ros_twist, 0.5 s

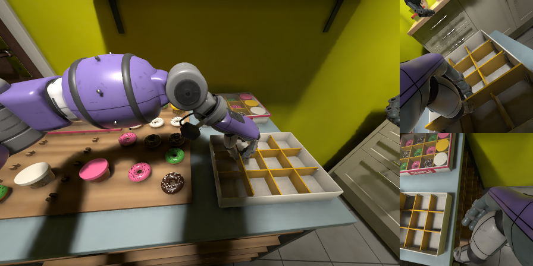R 411 -440 181, -41 68 -61, 81 -3 -59, 39, tips 15 20 124, 21 74 125, 4 74 125, -12 75 122. L 441 -122 50, 2 -11 -99, 3 99 -11, 0, tips 16 -41 123, 23 -55 125, 6 -55 125, -10 -43 55. Base. Camera 221 -6 322, 76 -5 -65, -7 -100 0

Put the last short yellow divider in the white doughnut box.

right_twist: {linear: {x: 0.000, y: 0.000, z: 0.000}, angular: {x: 0.00, y: 0.00, z: 0.00}}
right_gripper: {position: 0.039}
right_thumb: {thumb_x: 0.000, thumb_y: 0.000, thumb_z: 0.000}
right_index: {index_x: 0.000, index_y: 0.000, index_z: 0.000}
right_middle: {middle_x: 0.000, middle_y: 0.000, middle_z: 0.000}
right_ring: {ring_x: 0.000, ring_y: 0.000, ring_z: 0.000}
left_twist: {linear: {x: 0.000, y: 0.001, z: -0.015}, angular: {x: 0.00, y: -0.01, z: 0.00}}
left_gripper: {position: 0.000}
left_thumb: {thumb_x: 0.000, thumb_y: 0.000, thumb_z: 0.000}
left_index: {index_x: 0.000, index_y: 0.000, index_z: 0.000}
left_middle: {middle_x: 0.000, middle_y: 0.000, middle_z: 0.000}
left_ring: {ring_x: 0.000, ring_y: 0.000, ring_z: 0.000}
cmd_vel: {linear: {x: 0.000, y: 0.000}, angular: {z: 0.000}}
